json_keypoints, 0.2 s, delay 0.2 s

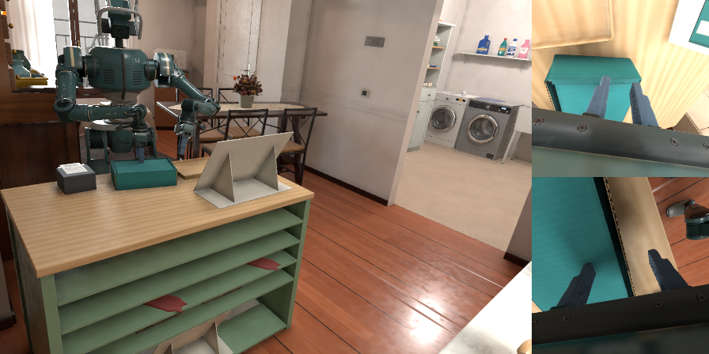R 437 14 86, 1 0 -100, -100 4 -1, 74. L 532 175 135, 29 -25 -92, 95 -4 31, 28. Base. Camera 2098 -286 663, -81 47 -36, 47 88 10
{"right": {"points": [435.3, 14.6, 205.8, 483.8, 12.5, 86.4, 389.5, 16.2, 85.3]}, "left": {"points": [497.0, 205.1, 245.6, 554.7, 174.2, 142.2, 508.7, 175.9, 127.3]}, "base": [0.0, 0.0, 0.000]}

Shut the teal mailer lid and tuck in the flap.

{"right": {"points": [417.3, 16.0, 232.9, 481.7, 13.3, 121.3, 388.7, 16.8, 107.2]}, "base": [0.1, 0.0, 0.000]}
